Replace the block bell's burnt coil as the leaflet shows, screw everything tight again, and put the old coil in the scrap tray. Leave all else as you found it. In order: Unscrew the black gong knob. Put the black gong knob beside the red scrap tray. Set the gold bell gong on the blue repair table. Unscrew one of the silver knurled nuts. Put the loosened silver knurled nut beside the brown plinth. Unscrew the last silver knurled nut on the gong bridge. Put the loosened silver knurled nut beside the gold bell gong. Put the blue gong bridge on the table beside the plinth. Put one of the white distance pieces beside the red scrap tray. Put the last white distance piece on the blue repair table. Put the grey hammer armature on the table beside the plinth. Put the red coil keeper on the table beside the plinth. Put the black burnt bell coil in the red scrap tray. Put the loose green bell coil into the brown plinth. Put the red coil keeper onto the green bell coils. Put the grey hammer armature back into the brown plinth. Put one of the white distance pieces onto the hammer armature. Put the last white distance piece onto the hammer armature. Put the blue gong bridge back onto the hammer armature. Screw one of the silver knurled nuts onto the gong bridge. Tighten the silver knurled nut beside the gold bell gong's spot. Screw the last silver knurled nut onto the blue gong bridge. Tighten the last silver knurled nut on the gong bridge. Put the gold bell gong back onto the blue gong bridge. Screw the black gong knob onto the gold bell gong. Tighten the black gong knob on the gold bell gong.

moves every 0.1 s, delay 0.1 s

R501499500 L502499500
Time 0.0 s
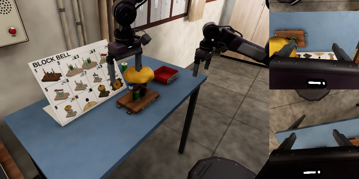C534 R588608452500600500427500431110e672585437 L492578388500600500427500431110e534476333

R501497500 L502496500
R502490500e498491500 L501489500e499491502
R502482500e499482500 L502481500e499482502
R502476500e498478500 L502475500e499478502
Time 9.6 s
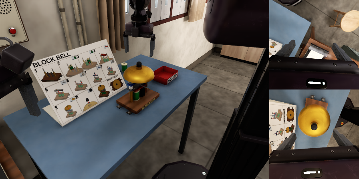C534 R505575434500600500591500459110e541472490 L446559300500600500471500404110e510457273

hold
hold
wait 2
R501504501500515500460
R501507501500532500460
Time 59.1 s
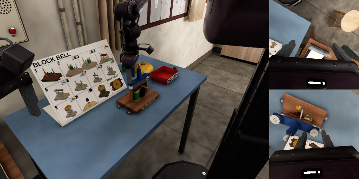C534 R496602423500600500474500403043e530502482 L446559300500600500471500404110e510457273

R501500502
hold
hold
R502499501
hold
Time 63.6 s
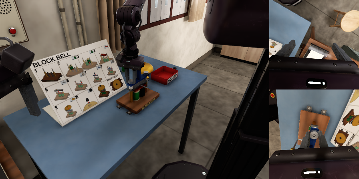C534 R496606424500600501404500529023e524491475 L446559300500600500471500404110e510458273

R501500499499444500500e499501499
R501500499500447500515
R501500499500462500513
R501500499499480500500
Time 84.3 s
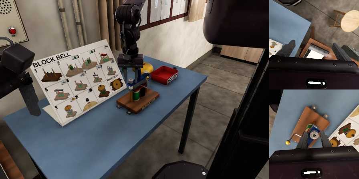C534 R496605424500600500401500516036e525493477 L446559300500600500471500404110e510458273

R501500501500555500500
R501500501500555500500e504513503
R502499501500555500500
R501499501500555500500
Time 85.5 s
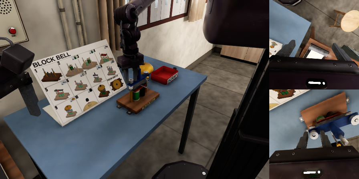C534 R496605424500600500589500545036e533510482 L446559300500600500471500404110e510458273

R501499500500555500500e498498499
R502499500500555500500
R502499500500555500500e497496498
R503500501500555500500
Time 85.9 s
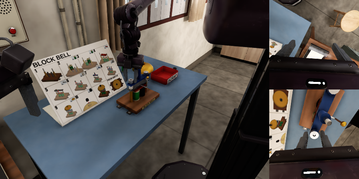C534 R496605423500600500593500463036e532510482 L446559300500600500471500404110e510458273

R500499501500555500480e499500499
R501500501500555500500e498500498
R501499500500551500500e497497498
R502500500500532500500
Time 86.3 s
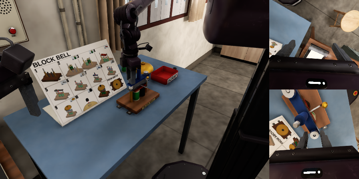C534 R496605424500600500536500407032e532510482 L446559300500600500471500404110e510458273

R501500501500507500500
R501500500500478500500
R501500500500455500500e494490497
R501500500500445500500
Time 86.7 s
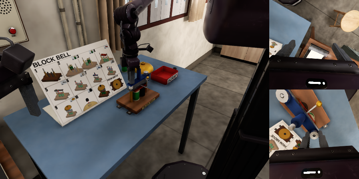C534 R496605424500600500541500409024e532509482 L446559300500600500471500404110e510458273

R501500501500444500500e493486496
R501500501500444500500
R501500501500443500490
R501500501500443500500
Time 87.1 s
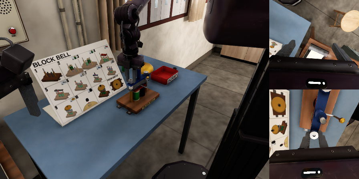C534 R496605424500600500596500471023e529503481 L446559300500600500471500404110e510458273

R501500500500444500500
R501500500500444500500
R501500500499444500500
R501500500500444500500
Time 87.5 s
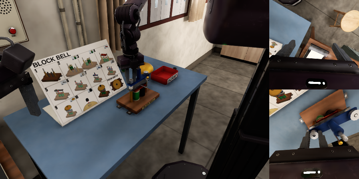C534 R496605424500600500584500554023e527498479 L446559300500600500471500404110e510458273

R501500500500444500500e493484492
R501500500500443500500
R502499500500444500500
R502499500500444500500e499499499
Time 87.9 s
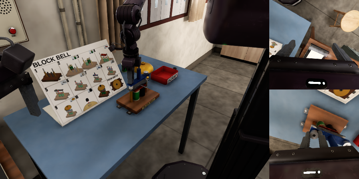C534 R496605424500600500514500599023e524491476 L446559300500600500471500404110e510458273

R502499500500444500500e500504500
R502499500500444500500e499502499
R502499500500443500500e499502499
R502500501500444500500e499500499
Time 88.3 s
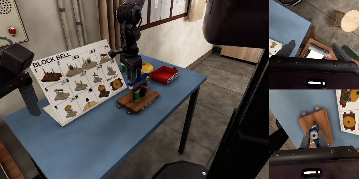C534 R496605424500600500435500576023e524491476 L446559300500600500471500404110e510458273

R501500501500444500500e499502499
R501500501500444500500e499500499
R501500501500444499500e499501499
R501500501500444499500
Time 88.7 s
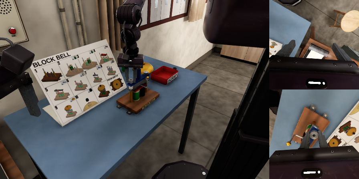C534 R496605424500600500400500500023e524490476 L446559300500600500471500404110e510457273

R502499501500448500500
R502496500500467500500
R501493500
hold
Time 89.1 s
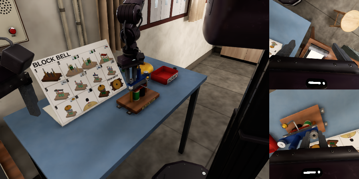C534 R496604423500600500418500442023e523487474 L446559300500600500471500404110e510458273

hold
hold
hold
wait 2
R501486501
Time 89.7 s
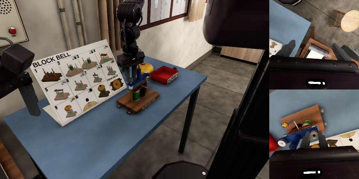C534 R496603423500600500418500443023e523486474 L446559300500600500471500404110e510458273

R501474501500502500500
R500473500500512500500
R498481498500523500500
R494491495500529500500
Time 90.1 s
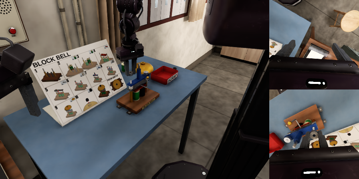C534 R495594423500600500411500454023e525482476 L446559300500600500471500404110e510458273

R489501492500534500500
R482514487500543500500
R476525482500552501500
R474531480500556501500
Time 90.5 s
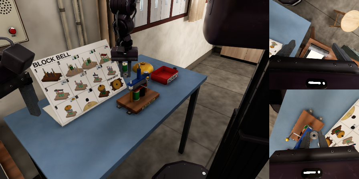C534 R488597419501600500401501511023e523487473 L446559300500600500471500404110e510458273

R475533481500556501500
R477534483500556501500
R479535485500556501500
R483536487500556501500
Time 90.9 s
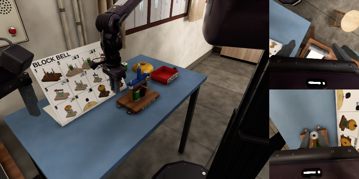C534 R477612410501600500444501583023e517504462 L446559300500600500471500404110e510458273

R487538490500556501500
R491540493500556501500
R494540496500552501500
R497531498501538501500
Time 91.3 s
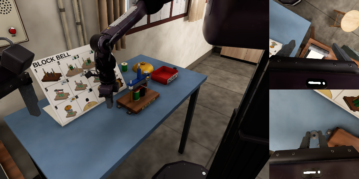C534 R472630405501600499525500597023e518521451 L446559300500600500471500404110e510458273

R500521499501522501500
R501513500500509501500
R501509501500502501520
hold
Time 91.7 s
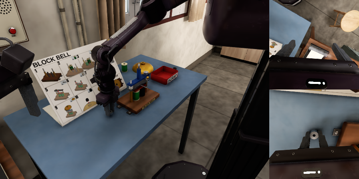C534 R471639405500600500552500585023e521530444 L446559300500600500471500404110e510458273

hold
hold
hold
hold
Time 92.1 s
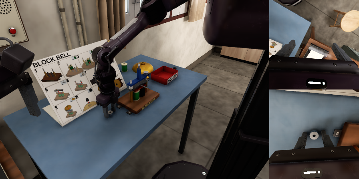C534 R471640405500600500552500585043e521530443 L446559300500600500471500404110e510458273

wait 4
R501499501
hold
hold
R502484501
R502470502500501500500
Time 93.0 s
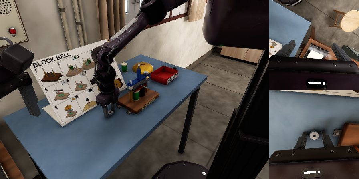C534 R470640405500600500552500585043e521530443 L446559300500600500471500404110e510458273

R501464502499505500500
R502463502499512500500
R507459506500526500500e501486520
R514455512500538499500e505487527
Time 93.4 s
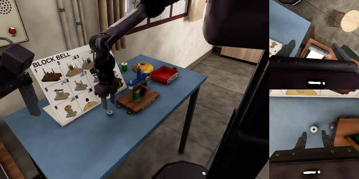C534 R471625405499600500560501580043e520525452 L446559300500600500471500404110e510458273

R522456520500543499500e507481535
R529460526500545500500e508471540
R533463529500544500500e511465540
R535466530500543499500e513463536
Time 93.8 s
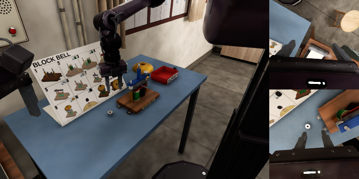C534 R479606413499600500595501530043e524515468 L446559300500600500471500404110e510458273

R536468530500543499500e516459534
R535468530500543499500e519457531
R535469530499543499500e523457528
R536472531499545499500e529461527 Le497498503
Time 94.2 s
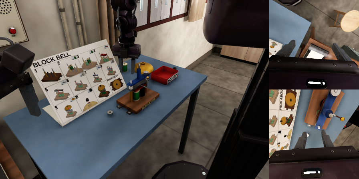C534 R493592426499600501594501466043e531498484 L446559300500600500471500404110e510458273

R536479531499550499500e533476524
R534489529499554499500e536493524
R528504524500555499500e528505518
R520518519500554499500
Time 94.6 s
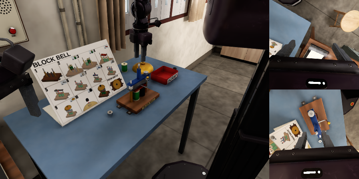C534 R508582439499600500546500411043e547487496 L446559300500600500471500404110e510458273

R513533512500552499500
R509541507500548500500
R506536504500531500500
R504525502500514500500
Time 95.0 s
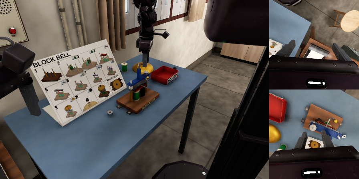C534 R514595445500600500470500405043e553496500 L446559300500600500471500404110e509457273

R502512500500505500500
R502503500
hold
hold
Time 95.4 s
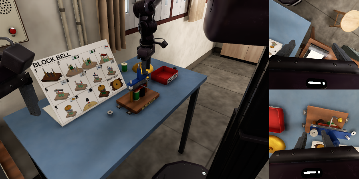C534 R515602445501600500457501410043e552499499 L446559300500600500471500404110e509457273

R501504501
R501509501
R501509501
R501507501
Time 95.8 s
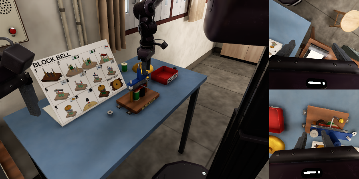C534 R515604446501600501457501410043e552500499 L446559300500600500471500404110e509457273

R502504501
hold
hold
R501499500500500501473
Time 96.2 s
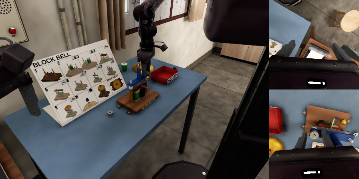C534 R515606446501600500457501410043e552501499 L446559300500600500471500404110e509457273

hold
hold
hold
hold
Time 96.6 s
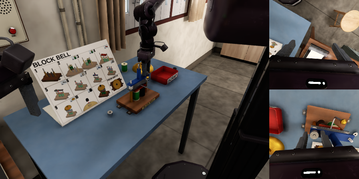C534 R515606446500600500457500410030e552501499 L446559300500600500471500404110e509457273

hold
hold
hold
R501500501500476500490
R501500501500452500500e494493498
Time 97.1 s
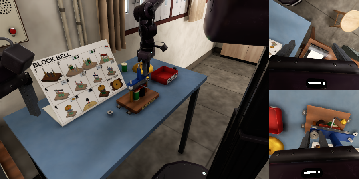C534 R515606446500600500462500408024e553501499 L446559300500600500471500404110e509457273

R501500502500444500500
R501499502500443500500e492490496
R501499502500443500500
R501499502500443500500
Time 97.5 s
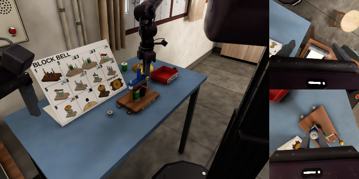C534 R515606446500600500544500410023e550498498 L446559300500600500471500404110e509457273

R501500502500443500500e492491496
R501500502500444500500e494495496
R501499502500443500500
R502499502500443500500e499499499
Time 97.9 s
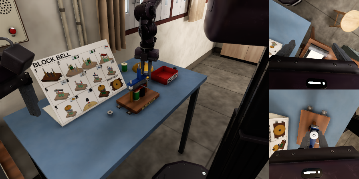C534 R515606446500600500597500475023e548495497 L446559300500600500471500404110e509457273

R502499502500443500500e501503500
R501499502500443500500
R501499502500443500500e498501498
R501499502500444500500
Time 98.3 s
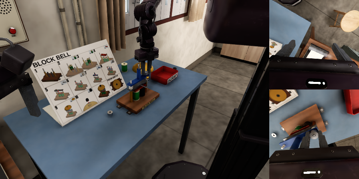C534 R515606446500600500581500558023e548494497 L446559300500600500471500404110e509457273

R501499502500444500500e499499500
R501499502500443500500e501502501
R501499502500443501500
R501499502500443501500e500501499
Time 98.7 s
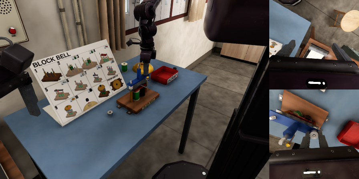C534 R515606446500600500508500600023e548494497 L446559300500600500471500404110e509456273

R501499502500443500500
R502499502500444500500e499499500
R502499502500444500500e500501500
R502499501500443500500
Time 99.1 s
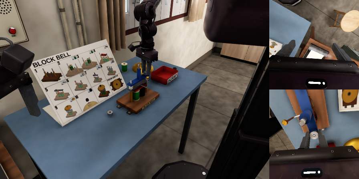C534 R515606446500600500430500571023e548494497 L446559300500600500471500404110e509457273

R502499501500443500500e499501499
R502499501500443500500
R502499501500443500500
R502499501500446500515
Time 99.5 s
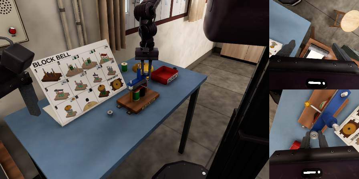C534 R515606446500600500400500493023e548494497 L446559300500600500471500404110e509457273

R502499501500462500513
R502500501500480500500
R502500501500492500500
hold
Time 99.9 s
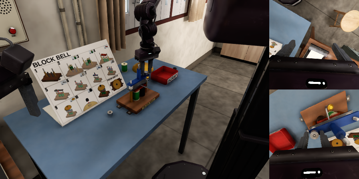C534 R515606446500600500415500447038e546491496 L446559300500600500471500404110e509457273

hold
hold
hold
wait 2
R501499500500525500500
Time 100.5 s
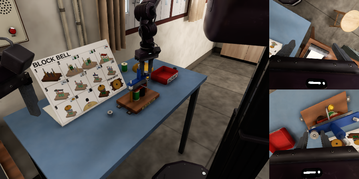C534 R515606446500600500415500447036e546491496 L446559300500600500471500404110e509457273

R501500500500549500500
R501500500500558500500
R501499501500559500500e504507502
R501499501500559501500
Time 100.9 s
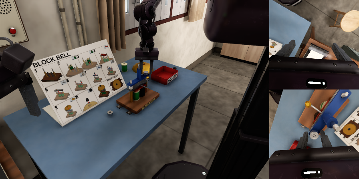C534 R515606446501600500401501514036e548495497 L446559300500600500471500404110e509457273

R501500500500558501500
R502500500500559500500
R501499501500559500500
R501499500500558500500e503507501
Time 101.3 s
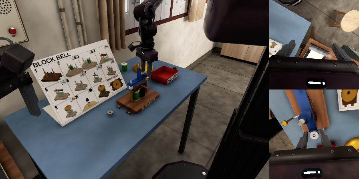C534 R515606446500600500449500586036e551499498 L446559300500600500471500404110e509457273

R502500500500559500500
R501500500500559500500
R501500500500559500500
R501499501500559500500e502506499
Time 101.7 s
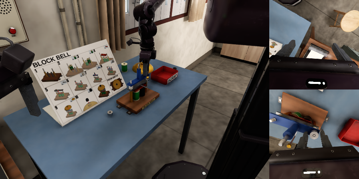C534 R515606446500600500535500594036e553502499 L446559300500600500471500404110e509457273

R501499501500559500500
R501499501501558500500
R502500501501559500500
R501500500500559500500e502507499
